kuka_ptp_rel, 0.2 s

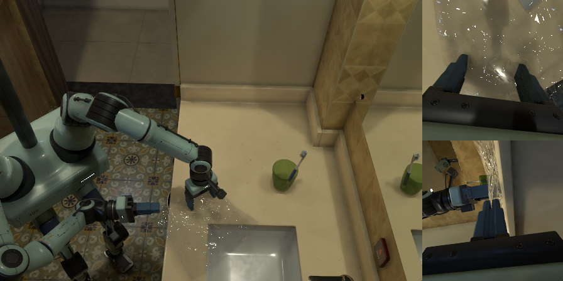R joints 18 83 39 125 142 65 25, 309 183 805, 63 78 -1, -1 -1 -100, 2. L joints -31 47 -69 96 39 50 123, 383 318 796, 0 0 -100, -17 -99 0, 78. Torso joints 280. Camera 918 -158 1961, -46 45 -77, 69 73 1

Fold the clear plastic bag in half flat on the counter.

R: PTP_REL {A1 3.01, A2 -2.83, A3 -0.87, A4 -0.92, A5 -7.80, A6 -8.20, A7 6.84}
R: GRIP(0.0)
L: PTP_REL {A1 0.06, A2 -0.03, A3 0.02, A4 0.00, A5 0.01, A6 -0.01, A7 -0.06}
L: GRIP(78.6)
